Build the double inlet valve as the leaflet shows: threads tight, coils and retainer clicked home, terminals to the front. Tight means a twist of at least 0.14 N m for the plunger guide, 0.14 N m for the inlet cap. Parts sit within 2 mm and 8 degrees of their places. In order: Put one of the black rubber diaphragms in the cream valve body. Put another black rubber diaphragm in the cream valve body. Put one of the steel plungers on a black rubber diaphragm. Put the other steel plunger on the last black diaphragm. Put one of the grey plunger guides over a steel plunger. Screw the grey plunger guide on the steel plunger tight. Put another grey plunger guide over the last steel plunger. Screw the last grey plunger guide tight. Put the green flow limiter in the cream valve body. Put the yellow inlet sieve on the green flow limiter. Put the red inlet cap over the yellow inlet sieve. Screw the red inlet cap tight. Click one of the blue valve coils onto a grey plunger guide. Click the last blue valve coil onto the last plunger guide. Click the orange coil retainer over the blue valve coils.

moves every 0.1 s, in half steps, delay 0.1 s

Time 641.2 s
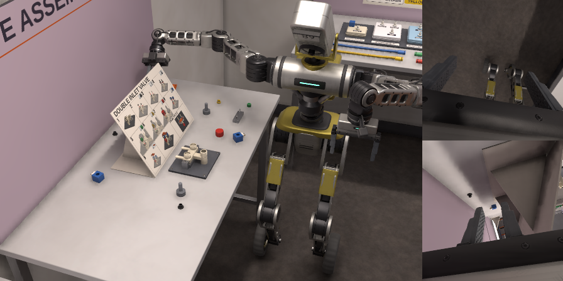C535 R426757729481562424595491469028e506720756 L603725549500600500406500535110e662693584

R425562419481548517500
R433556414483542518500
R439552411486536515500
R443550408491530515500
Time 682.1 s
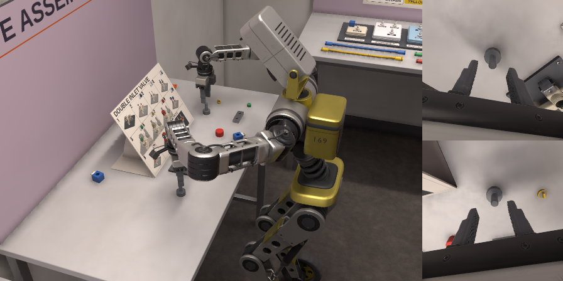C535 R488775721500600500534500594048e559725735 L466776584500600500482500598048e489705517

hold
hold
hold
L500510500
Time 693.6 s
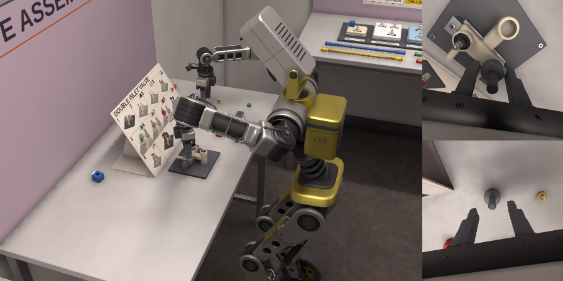C535 R488776721500600500534500594048e559724735 L471777624500600500533500406042e480689560

L500498500500414500500e499502497
L498500499500442500500
L500500500500468500500
hold
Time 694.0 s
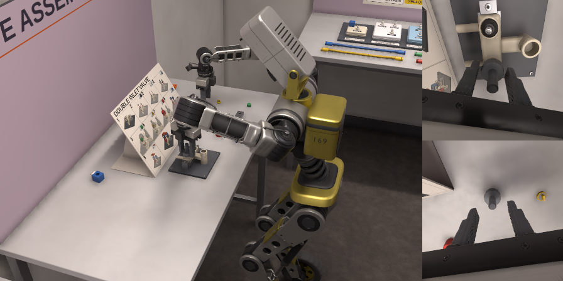C535 R488776721500600500534500594048e559724735 L471777624500600500582500443042e480689560

L500500500500498500500
hold
hold
L500500500500500500460
L500500500500500500460
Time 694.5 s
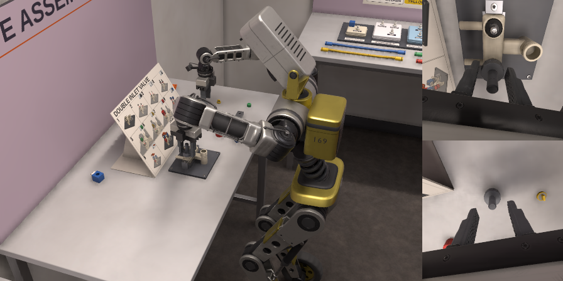C535 R488776721500600500534500594048e559724735 L471777624500600500585500447041e480689560

L500500500500500500467
hold
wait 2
L500500500500508500500
L500500500500522500500
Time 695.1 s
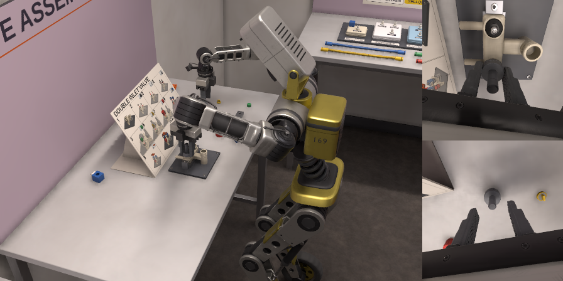C535 R488776721500600500534500594048e559724735 L471777624500600500584500446033e480689560

L500500500500546500500
L500500500500572500500
L500500500500592500500
L500500500500602500500
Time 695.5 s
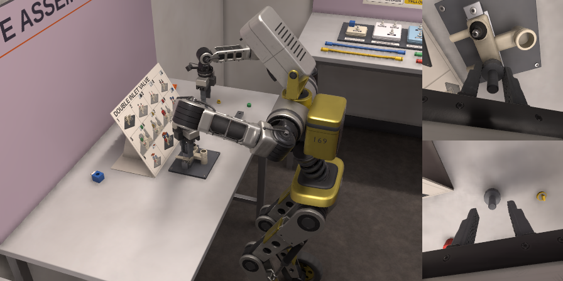C535 R488776721500600500534500594048e559724735 L471777624500600500555500417033e479691559

L500500500500604500500
L500500500500606500500e495512492
L500500500500606500500
R500500500 L500500500499606502500
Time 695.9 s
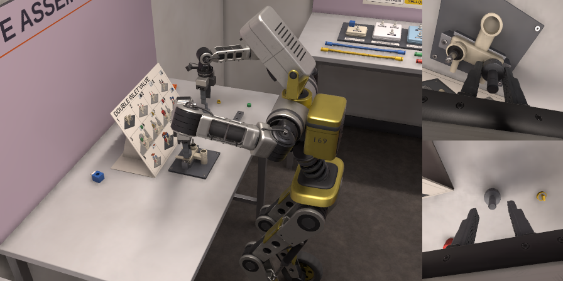C535 R488776721500600500534500594048e559724735 L471777624500600500479500402033e477695557

L500500500500606500500
L500500500500606500500
L500500500499606502500e498510496
L500500500500606500500e498508496
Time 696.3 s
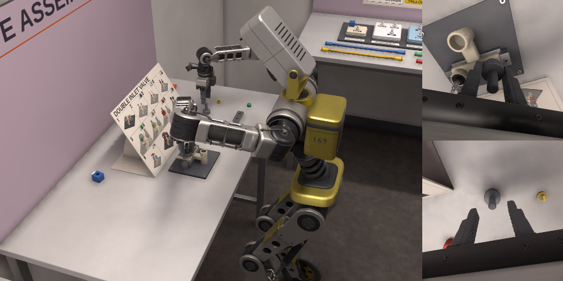C535 R488776721500600500534500594048e559724735 L471777624500600500415500447033e476699556

L500500500500606500500e498510496
L500500500499606502500e498512496
L500500500499606502500e496512495
L500500500500606500500e496510495
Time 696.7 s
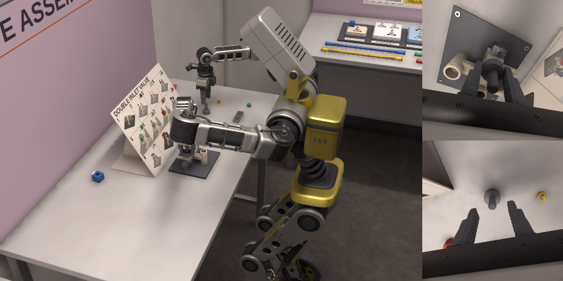C535 R488776721500600500534500594048e559724735 L471777624500600500406500534033e475702555

L500500500500606500500e498510496
L500500500499608502500e499510497
L500500500500608500500e498510496
L500500500500606500500e498510496
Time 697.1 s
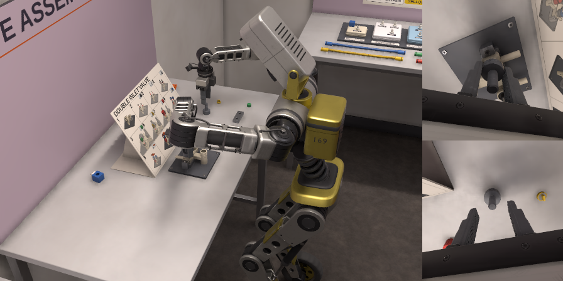C535 R488776721500600500534500594048e559724735 L471777624500600500460500591033e475704554

L500500500500606500500e499510497
L500500500500606500500e499510497
L500500500500606500500e498508496
L500500500500606500500e498508499
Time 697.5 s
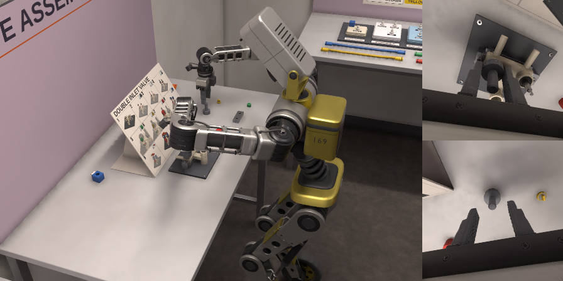C535 R488776721500600500534500594048e559724735 L471777624500600500528500596033e474706554

L500500500500604500500e498508499
L500500500500600500500e498508499
L500500500500582500500
L500500500500558500500
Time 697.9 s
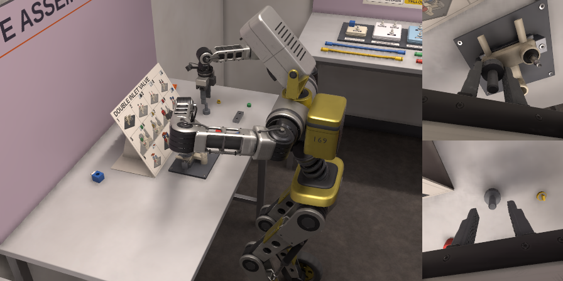C535 R488776721500600500534500594048e559724735 L471777624500600500586500550033e474708553

L500500500500532500500
L500500500500512500500
hold
hold
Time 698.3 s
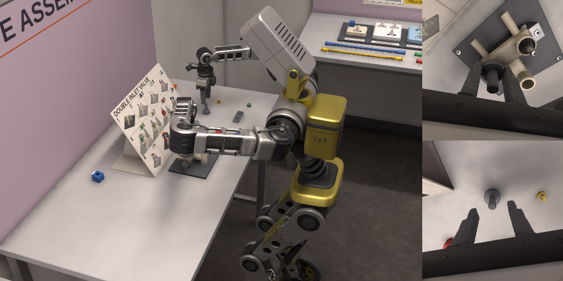C535 R488776721500600500534500594048e559724735 L471777624500600500595500531033e474709553

L500500500500500500515
L500500500500500500510
hold
hold
L500500500500492500500
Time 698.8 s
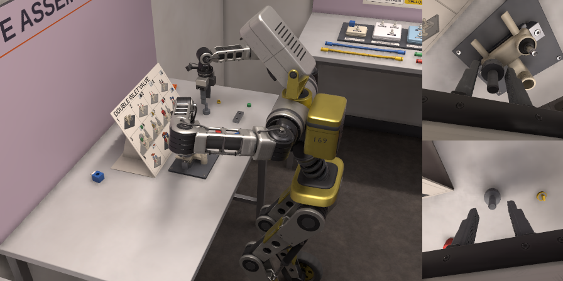C535 R488776721500600500534500594048e559724735 L471777624500600500595500531043e474709553

L500500500500478500500
L500500500500454500500
L499500502500426500500
L499500502500406500500e502488504
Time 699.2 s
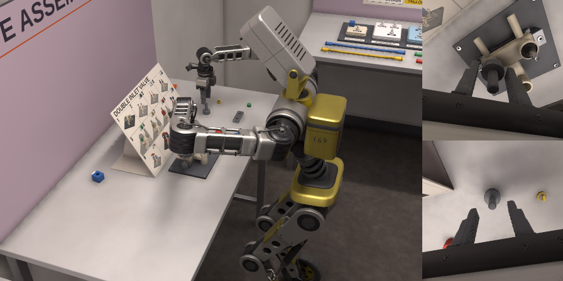C535 R488776721500600500534500594048e559724735 L471777624500600500584500555043e474708553

L500500500500398500500
L501500498500394500500
L500500500500392500500
L500500500500392500500e502488501
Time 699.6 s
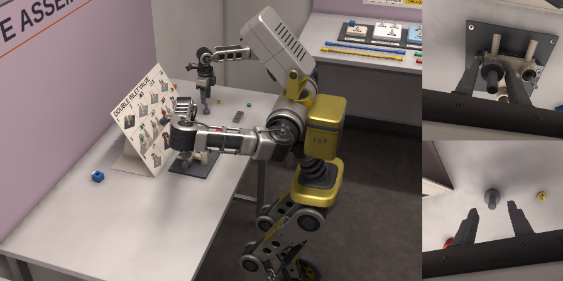C535 R488776721500600500534500594048e559724735 L471777624500600500521500598043e474706554

L500500500500394500500e503486502
L500500500502394501500e502488501
L500500500502392501500e502490501
L500498500500392500500e503488502
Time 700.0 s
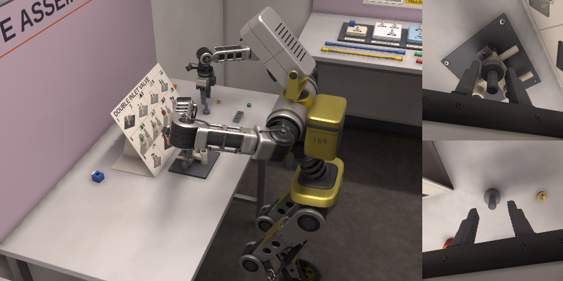C535 R488776721500600500534500594048e559724735 L471777624499600500453500588043e475704554

L500500500501392498500e502490504
L500500500500392500500e503488502
L500500500500394500500e502488504
L500500500500394500500e502488504
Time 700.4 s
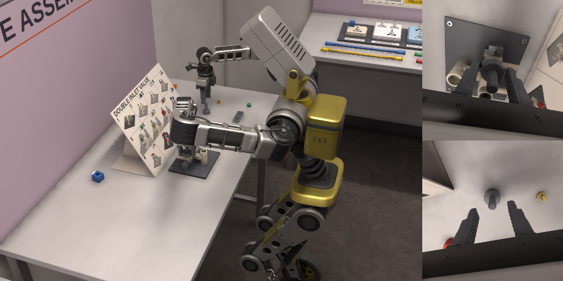C535 R488776721500600500534500594048e559724735 L470777624499600500403499525043e475702555

L500498500502392501500e503486502
L500500500500392500500e505486503
L500500500500392500500e504486505
L500500500500392500500e504484505
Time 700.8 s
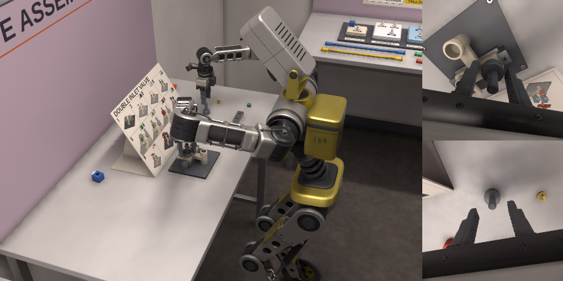C535 R488776721500600500534500594048e559724735 L471777624500600500415500447043e476699556

L501500498500394500500e504484505
L500500500500394500500e506484506
L500500500502392501500e506484506
L500500500502392501500e506482506
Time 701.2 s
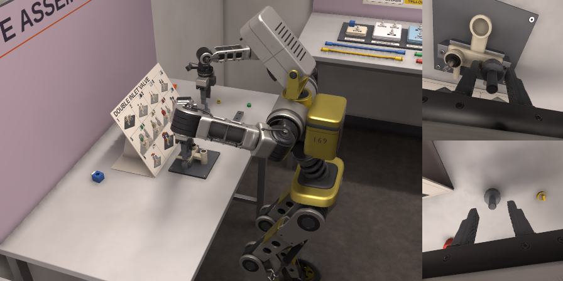C535 R488776721500600500534500594048e559724735 L471777624499600500490500400043e477695557

L500498500501394498500e507482509
L500500500501396498500
L499500502500398500500
L500500500500416500500
